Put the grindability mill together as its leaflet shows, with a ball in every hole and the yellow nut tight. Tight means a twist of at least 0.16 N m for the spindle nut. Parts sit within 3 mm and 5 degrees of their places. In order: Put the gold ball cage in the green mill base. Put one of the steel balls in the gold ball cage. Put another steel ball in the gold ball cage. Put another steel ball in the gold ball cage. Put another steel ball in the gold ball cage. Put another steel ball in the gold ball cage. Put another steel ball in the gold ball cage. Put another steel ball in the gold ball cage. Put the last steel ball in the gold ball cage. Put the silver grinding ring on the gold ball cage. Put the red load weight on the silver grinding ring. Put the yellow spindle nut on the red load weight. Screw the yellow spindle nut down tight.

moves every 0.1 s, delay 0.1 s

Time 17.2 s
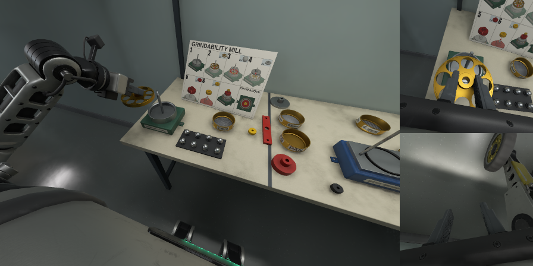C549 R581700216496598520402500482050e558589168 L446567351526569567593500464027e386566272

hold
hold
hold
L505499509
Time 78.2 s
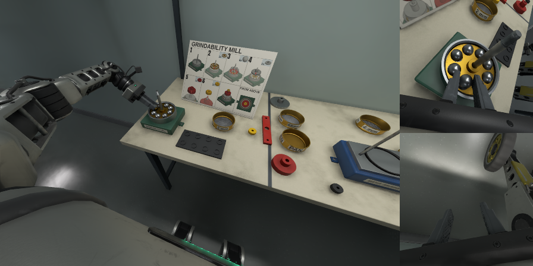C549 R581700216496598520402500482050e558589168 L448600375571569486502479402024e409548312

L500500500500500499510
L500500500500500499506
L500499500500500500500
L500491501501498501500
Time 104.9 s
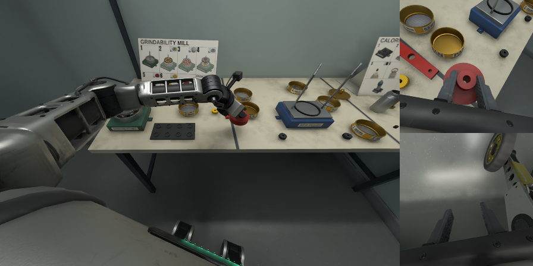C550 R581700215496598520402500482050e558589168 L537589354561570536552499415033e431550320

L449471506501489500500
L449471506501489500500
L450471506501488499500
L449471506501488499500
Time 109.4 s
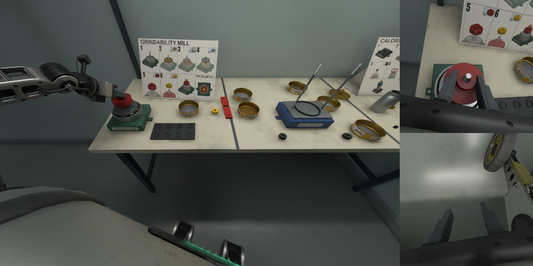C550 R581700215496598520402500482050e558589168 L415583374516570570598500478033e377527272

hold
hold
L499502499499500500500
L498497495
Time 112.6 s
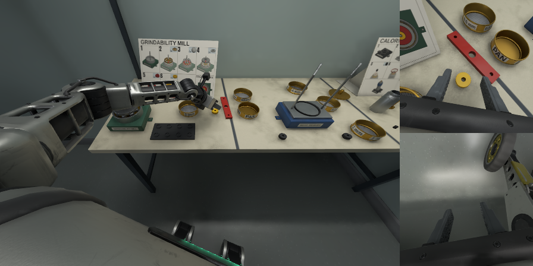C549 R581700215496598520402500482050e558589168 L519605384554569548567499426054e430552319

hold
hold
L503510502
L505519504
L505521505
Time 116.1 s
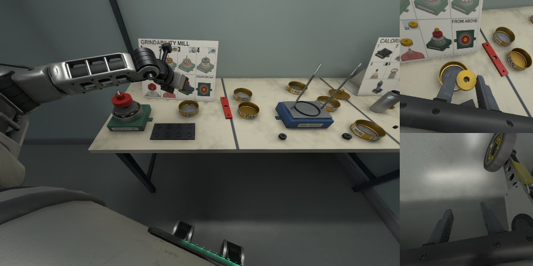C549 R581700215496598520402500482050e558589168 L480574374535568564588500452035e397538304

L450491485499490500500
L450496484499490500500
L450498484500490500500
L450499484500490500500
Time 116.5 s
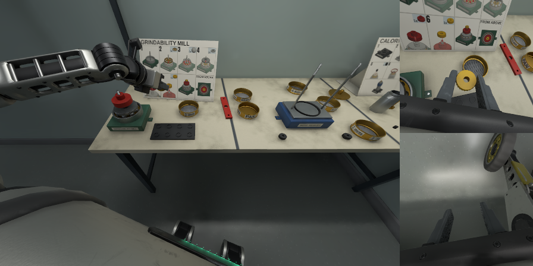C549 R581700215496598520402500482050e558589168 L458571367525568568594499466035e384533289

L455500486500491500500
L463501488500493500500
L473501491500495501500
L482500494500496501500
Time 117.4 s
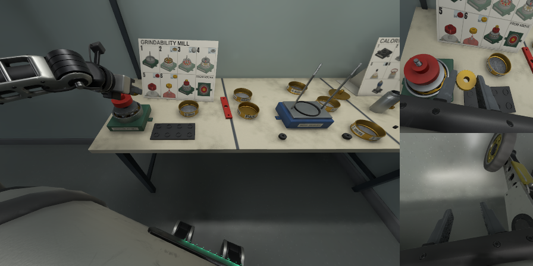C549 R581700215496598520402500482050e558589168 L439571361516568571598500478035e377528274

L482500509
L473501514
L466501517e497501492
L464501518
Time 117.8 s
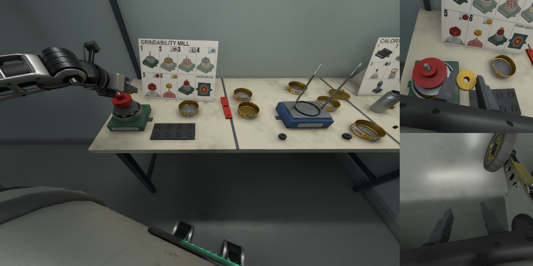C549 R581700216496598520402500482050e558589168 L430571366516568571598500478035e376527271

L465500518
L471501514
L480502510
L489506505
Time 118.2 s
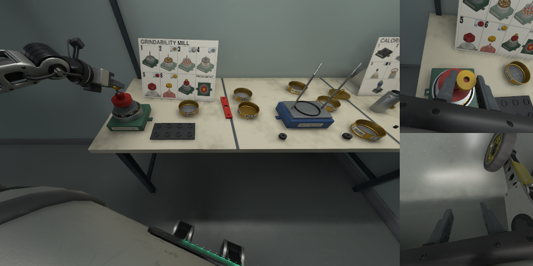C549 R581700215496598520402500482050e558589168 L417571373516568571598500478035e376527269

L496509502
L500510501
L500508500
L500507500
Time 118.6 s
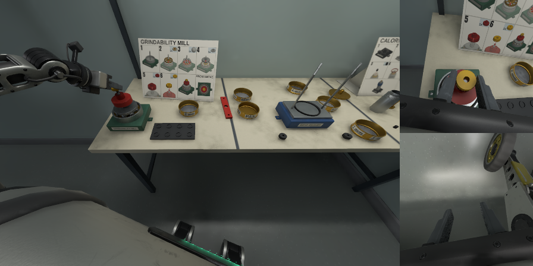C549 R581700215496598520402500482050e558589168 L415575374516568571598500478035e376527270

L500507500
L500505500
hold
hold
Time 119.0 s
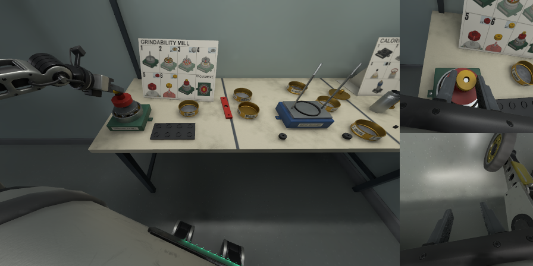C549 R581700216496598520402500482050e558589168 L415577374516568571598500478035e376527270

L500502500499500500512
hold
hold
hold
L500500500497499500500
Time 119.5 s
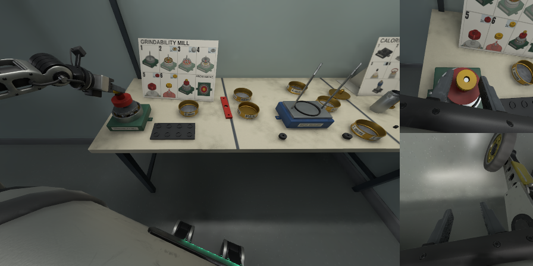C549 R581700216496598520402500482050e558589168 L415577374516569571598500478047e376527270

L500501500492496500500
L500502500487494500500
L500502499484492500500
L499501499483492500500
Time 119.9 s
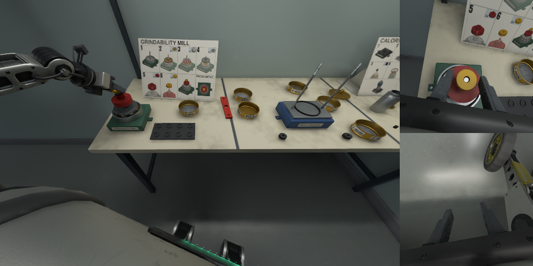C549 R581700215496598520402500482050e558589168 L415578374512578561599497485047e378529276

L499501499483492500500
L500502499483492501500
L500501499483492501500
L500500499483492500500
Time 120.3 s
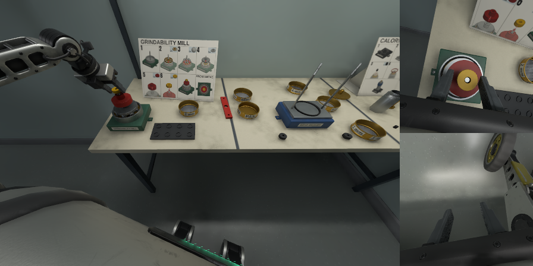C549 R581700215496598520402500482050e558589168 L415579373505592540600495498047e383532287

L500501499483492500500e516500527
L500501498482492501500
L500500498483492501500
L500500498485492500500
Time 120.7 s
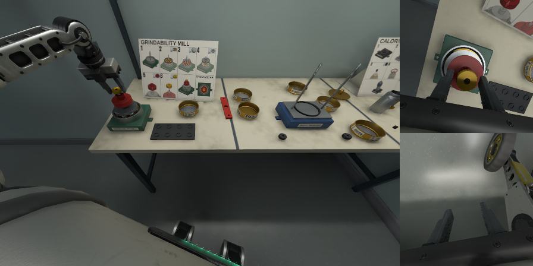C549 R581700215496598520402500482050e558589168 L414579373501599515599497512047e391533298

L500499499488494500500
L500500499492496501500
hold
L500500500499500500500
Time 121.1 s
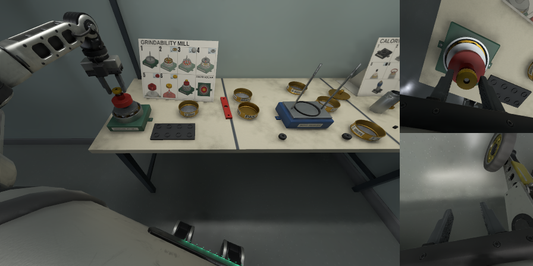C550 R581700215496598520402500482050e558589168 L415579372500600499598500520047e395533303

hold
hold
L500500500500500500477
hold
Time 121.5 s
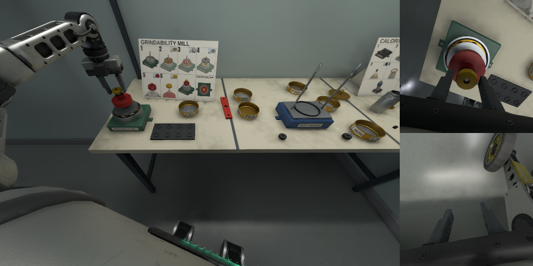C549 R581700215496598520402500482050e558589168 L415579372500600499598500520047e396533304

hold
hold
L500500500500511500500
L500500500500532500500
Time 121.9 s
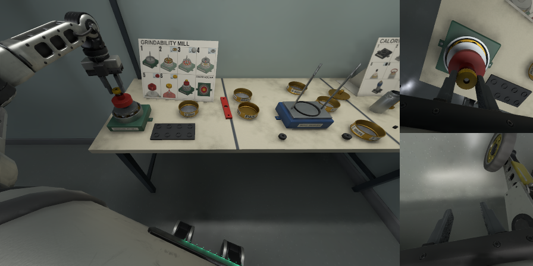C549 R581700215496598520402500482050e558589168 L415579372500600499598500518034e396533304

L500500500501547500500
L500500500501551499500
L500500500500551499500
L501500500500551499500
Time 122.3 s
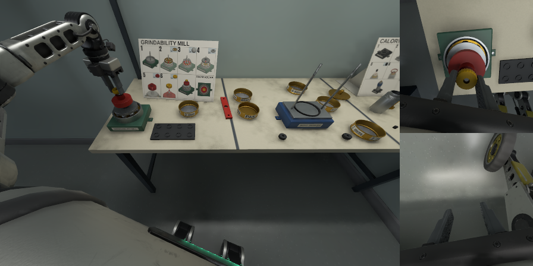C549 R581700215496598520402500482050e558589168 L414579372500600499588500452034e396533303

L501500500500551499500
L501500500499551499500
L501500500499552499500
L501500500499552499500
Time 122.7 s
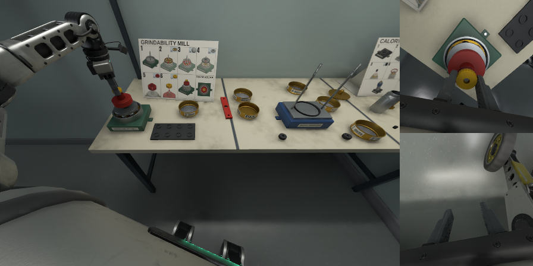C549 R581700215496598520402500482050e558589168 L414579372499600500529500404034e396533304

L501500499499551499500
L501500499499551499500
L501500499499551499500
L501500499499551499500e500497501
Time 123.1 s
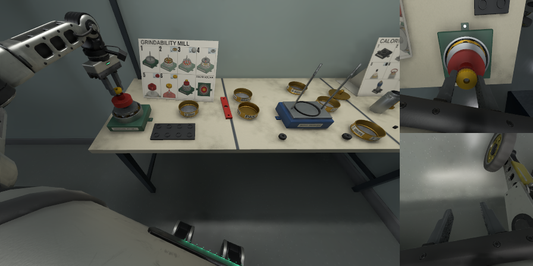C550 R581700215496598520402500482050e558589168 L414579372499600500454500411034e396533303

L501500498499552499500
L501500498499552499500
L501500498499551499500
L501500498499551500500
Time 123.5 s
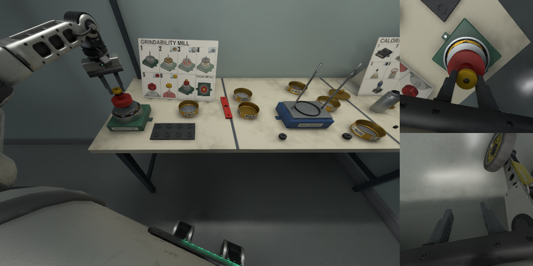C550 R581700215496598520402500482050e558589168 L414579373500600500405500469034e395532303

L500500498499540500500
L500500498499519500500
L500500498499505500500
hold
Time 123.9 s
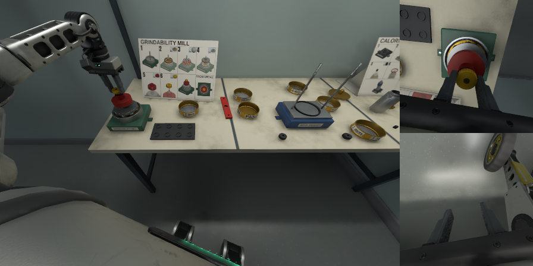C550 R581700215496598520402500482050e558589168 L415579373500600500401500514034e395532303

hold
L500500498499499500516
hold
hold
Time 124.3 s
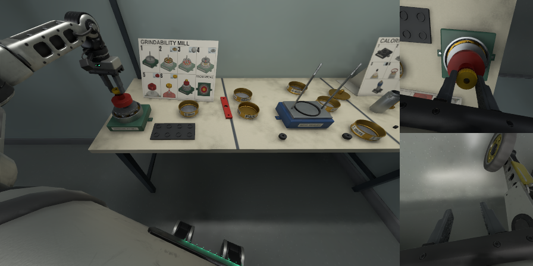C549 R581700215496598520402500482050e558589168 L415579372500600500401500515050e396532303

hold
L500500500499488500500
L500500500500466500500
L500500500500451500500
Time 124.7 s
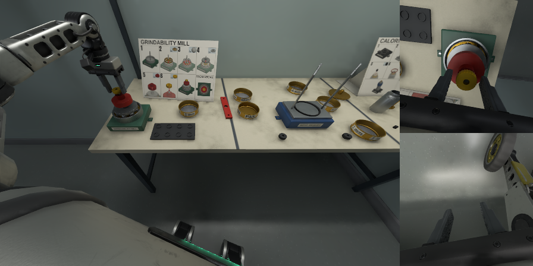C549 R581700215496598520402500482050e558589168 L415579372500600499400500500050e396532304

L499500500500446500500
L500500500500445501500
L500500500500446501500e500498501
L500500500500446500500
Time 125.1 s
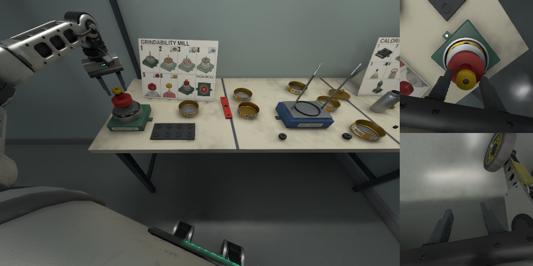C549 R581700215496598520402500482050e558589168 L415579372500600499431499428050e396532304

L500500500500445500500
L500501500500446500500
L500500500500446501500
L500500500500446501500
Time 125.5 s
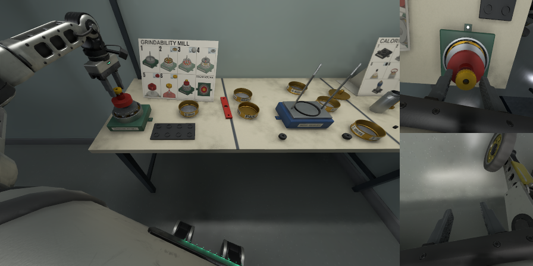C549 R581700215496598520402500482050e558589168 L415579372500600499505499400050e396533304

L500500500500446500500
L500500500500446500500
L500500500500445501500e499497499
L500500500500445501500
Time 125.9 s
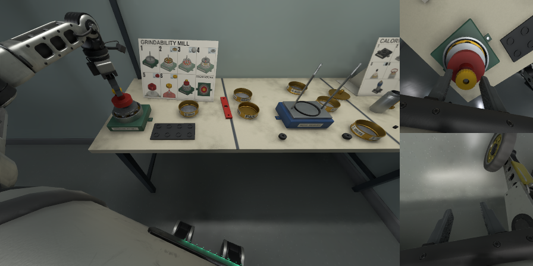C549 R581700215496598520402500482050e558589168 L415579372500600499577499436050e396533304

L500499500500446500500
L500500500500446500500
L500500500500446501500
L500500500500446501500
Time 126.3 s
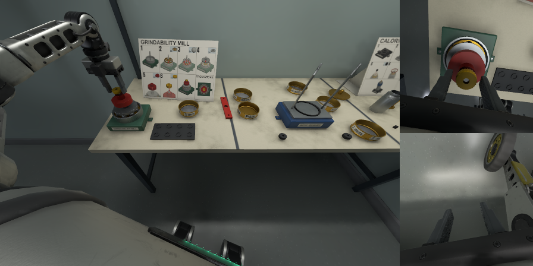C549 R581700215496598520402500482050e558589168 L414579372500600499599500512050e396533304

L500500500500446500500
L500500500500446500500
L500500500500445500500
L500500500500445501500
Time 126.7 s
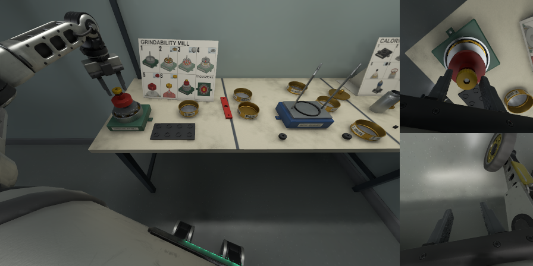C549 R581700215496598520402500482050e558589168 L415579372500600499559500581050e396533303

L500500500499446501500
L500501500499446500500
L500501500500446500500e499499499
L500500500500446501500
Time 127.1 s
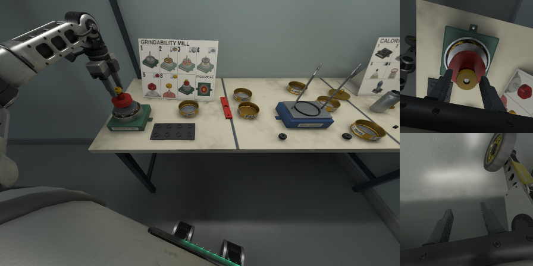C549 R581700215496598520402500482050e558589168 L414579372500600499481501598050e396533304

L500499500500446501500
L500500500500458500500
L500500500500480500500
L500500500500495500500
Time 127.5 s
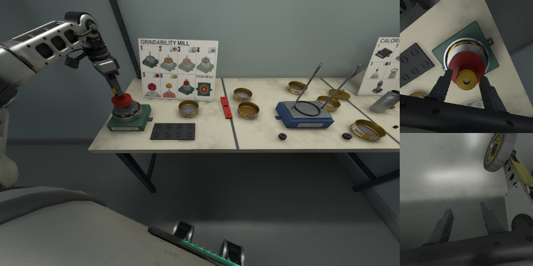C549 R581700215496598520402500482050e558589168 L414579372500600499424501564050e396534304

hold
L500500500500500500474
hold
hold
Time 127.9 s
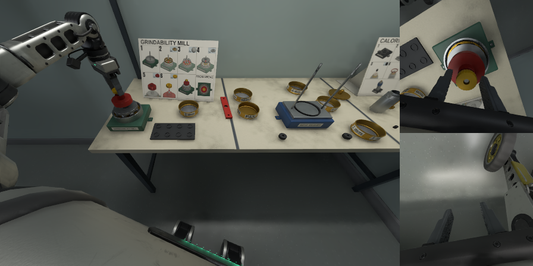C549 R581700215496598520402500482050e558589168 L414579372500600499422500563035e396534304

hold
L500500500500512500500
L500500500500534499500
L500500500500549499500
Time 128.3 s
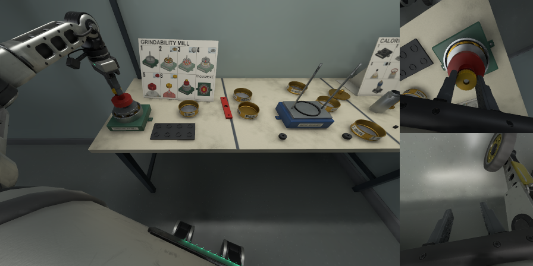C549 R581700215496598520402500482050e558589168 L414579372500600499432501573034e396534304

L500500499500554499500
L501500499500555499500
L501500499500554499500
L501500499500554499500e499496500
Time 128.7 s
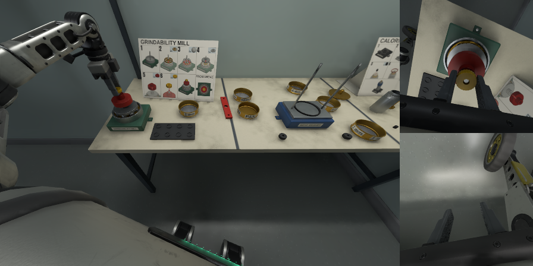C550 R581700215496598520402500482050e558589168 L414579372500600500506500600034e396534303

L501500499499555499500
L501500499499555499500
L500500499500554499500
L500500499500554499500
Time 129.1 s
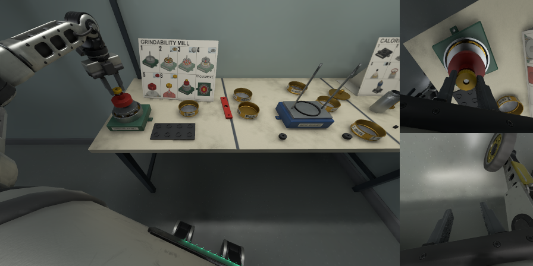C550 R581700215496598520402500482050e558589168 L414579372500600499577500564034e396533303

L500500499500554499500
L500500499500555499500
L500500499500555499500
L500500499500554499500
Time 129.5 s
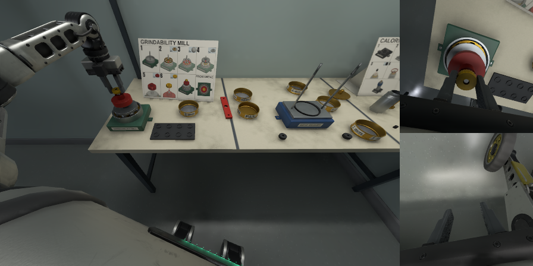C550 R581700215496598520402500482050e558589168 L414579372500600499599500487034e396533304

L500500499500554499500
L500500499499554499500
L500500499499554499500
L500500499499554499500
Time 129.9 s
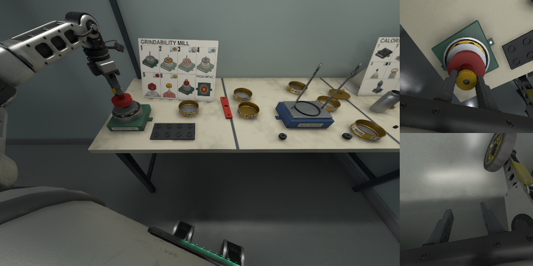C550 R581700215496598520402500482050e558589168 L415579372499600500558500419034e396533304

L500500499499555499500e499496499
L500500499499555499500
L500500499499554499500
L500500499499554499500
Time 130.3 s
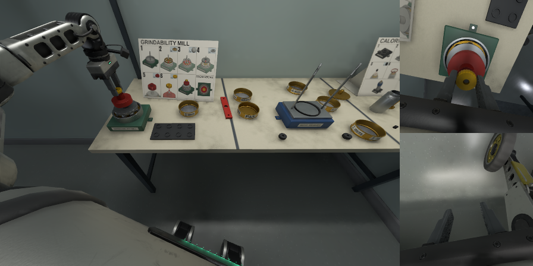C549 R581700215496598520402500482050e558589168 L415579372500600500480500402034e395532303

L500500499499554499500
L500500499499554500500
L500500499499555500500
L500500500499555500500
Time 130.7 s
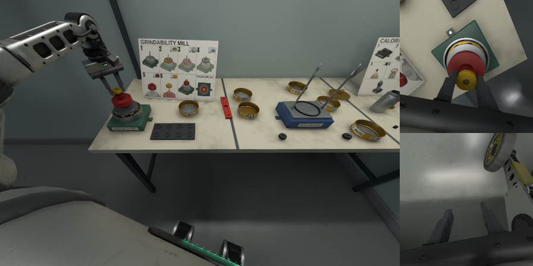C550 R581700215496598520402500482050e558589168 L415579372500600500415500447034e395532303

L500500500499554500500
L500500500500542500500
L500500500500521500500
hold
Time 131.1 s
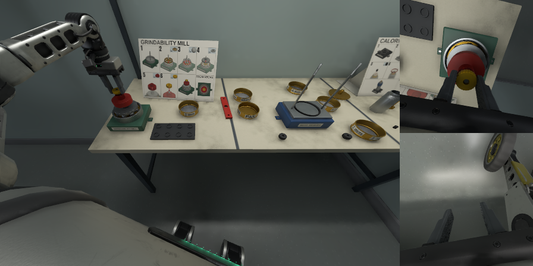C549 R581700215496598520402500482050e558589168 L415579372500600499401500513034e396532304

hold
L500500500500500500516
hold
hold
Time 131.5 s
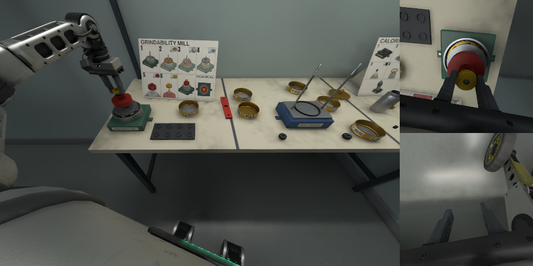C549 R581700215496598520402500482050e558589168 L415579372500600499401500515050e396532304

hold
L500500500500496500500
L500500500500477500500
L500500500500457500500
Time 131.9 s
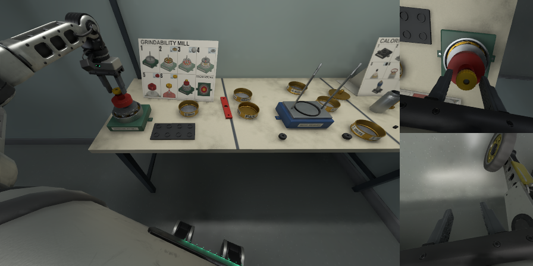C549 R581700215496598520402500482050e558589168 L415579372500600499400500508050e396532304

L500500500500447501500
L500500500500446501500
L500500500500446500500e499497500
L500500500500446500500
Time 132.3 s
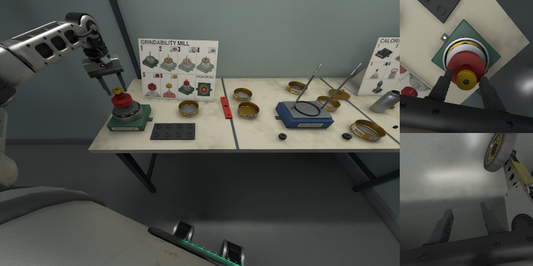C549 R581700215496598520402500482050e558589168 L415579372500600499424499436050e396532304

L500500500500445500500
L500500500500445500500
L500500500500446501500
L500500500500446501500
